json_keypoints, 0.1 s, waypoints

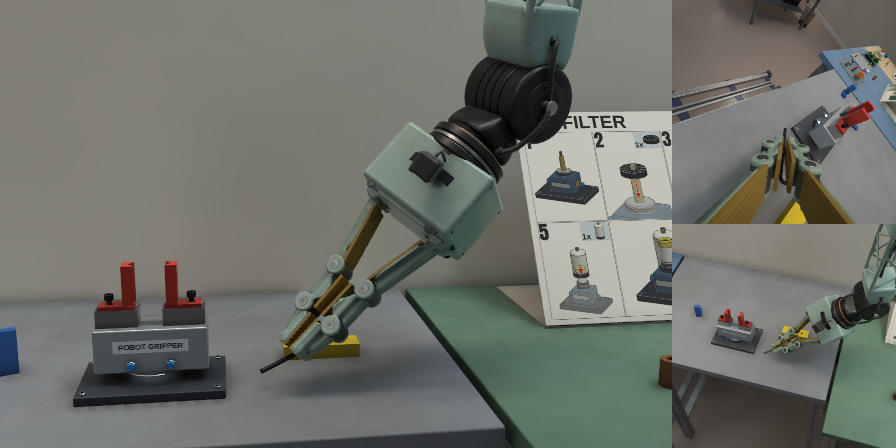R 506 -541 59, 70 13 -71, 58 -67 45, 4. Camera 597 257 336, -15 -97 -20, -99 15 0
{"arm": {"points": [422.4, -556.3, 143.4, 498.8, -532.5, 53.2, 513.1, -549.0, 64.2]}}

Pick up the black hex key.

{"arm": {"points": [416.2, -572.9, 149.2, 493.3, -556.2, 58.2, 507.5, -560.6, 71.6]}}
